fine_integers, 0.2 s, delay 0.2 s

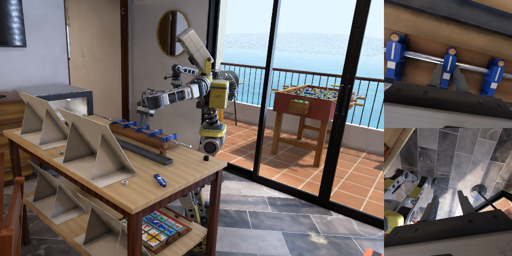R 298 -331 188, 0 0 -100, 51 -86 0, 46. L 378 239 80, 15 26 -95, 87 -49 0, 27. Base. Camera -207 1931 610, 15 -95 -29, -98 -17 5
29810,-33055,18768,30276,8304,35,4587,37844,23949,7996,-25553,-14946,-4007,2719,0,0,0

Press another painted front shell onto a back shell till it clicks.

29877,-33019,18807,30275,8303,15,4587,37846,23968,8359,-25601,-14955,-3884,1747,11,0,-1
